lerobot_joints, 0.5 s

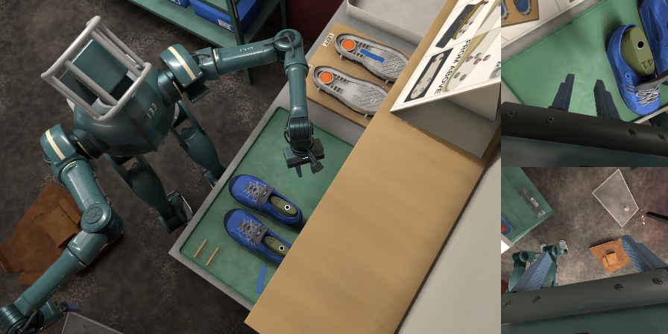R joints 108 -7 88 83 72 96 103, 429 -497 236, 0 0 -100, 0 -100 0, 110. L joints 92 67 -83 102 -90 85 13, 489 334 162, 23 -9 -97, -37 -93 0, 32. Torso joints 354. Base. Camera 864 58 1515, -34 10 -93, 58 80 -12
{"right_j1.pos": 108.3, "right_j2.pos": -7.1, "right_j3.pos": 88.3, "right_j4.pos": 83.0, "right_j5.pos": 72.4, "right_j6.pos": 95.9, "right_j7.pos": 102.8, "right_grip.pos": 100, "left_j1.pos": 92.2, "left_j2.pos": 67.4, "left_j3.pos": -82.8, "left_j4.pos": 102.2, "left_j5.pos": -90.3, "left_j6.pos": 84.9, "left_j7.pos": 13.5, "left_grip.pos": 29, "t1.pos": 353.6, "forward.pos": 0.0, "left.pos": 0.0, "turn_left.pos": 0.0}

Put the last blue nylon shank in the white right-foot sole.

{"right_j1.pos": 108.5, "right_j2.pos": -7.0, "right_j3.pos": 88.2, "right_j4.pos": 82.9, "right_j5.pos": 72.3, "right_j6.pos": 96.1, "right_j7.pos": 102.9, "right_grip.pos": 100, "left_j1.pos": 95.1, "left_j2.pos": 41.7, "left_j3.pos": -85.1, "left_j4.pos": 86.1, "left_j5.pos": -89.0, "left_j6.pos": 85.7, "left_j7.pos": 11.1, "left_grip.pos": 29, "t1.pos": 352.4, "forward.pos": -0.1, "left.pos": 0.1, "turn_left.pos": 0.0}
